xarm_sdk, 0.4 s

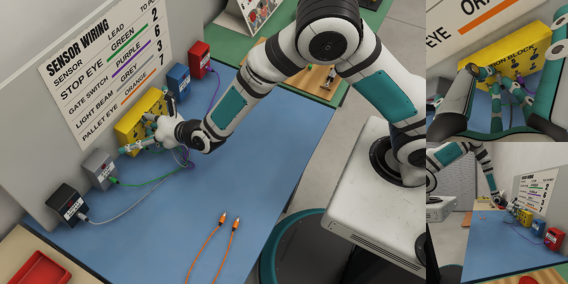R 710 152 108, 88 -7 -47, -48 -17 -86, 21, tips 0 -20 147, 112 -37 129, 10 14 146, -12 14 146, -113 -37 129. Base. Camera 207 618 958, 30 -49 -82, -86 -51 -1
arm.set_servo_cartesian([709.7, 151.5, 107.8, -118.9, -10.6, -89.0])
arm.set_gripper_position(111)
arm.move_thumb(0.0, -19.7, 146.9)
arm.move_index(112.3, -37.0, 128.8)
arm.move_middle(10.5, 13.6, 146.3)
arm.move_ring(-11.9, 13.6, 146.2)
arm.move_little(-113.3, -37.1, 128.7)
base.move(0.0, 0.0, 0.0)

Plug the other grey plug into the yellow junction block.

arm.set_servo_cartesian([711.6, 153.4, 113.4, -107.5, -10.4, -89.0])
arm.set_gripper_position(185)
arm.move_thumb(0.0, -35.9, 149.3)
arm.move_index(112.4, -37.1, 128.7)
arm.move_middle(-16.6, 11.6, 127.1)
arm.move_ring(17.7, 20.0, 131.1)
arm.move_little(-113.2, -37.1, 128.8)
base.move(0.2, 0.0, 0.0)
